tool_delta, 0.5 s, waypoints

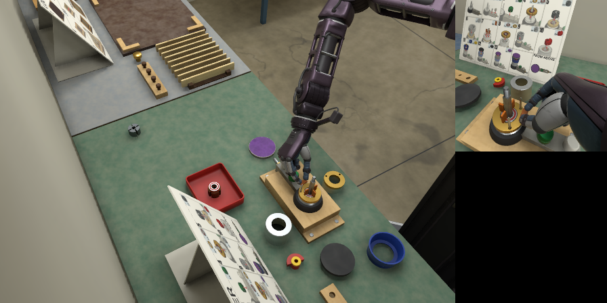R 180 769 538, 30 81 -50, -86 0 -52, 1, tips 12 28 104, 14 48 105, 6 37 56, -9 34 51, -18 34 46. Base. Camera 861, 0 78 63, 100 0 0

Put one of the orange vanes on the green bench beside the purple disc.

R471500445499467487499t500503499i500496498m500500500r500500500l500500500 B500500500
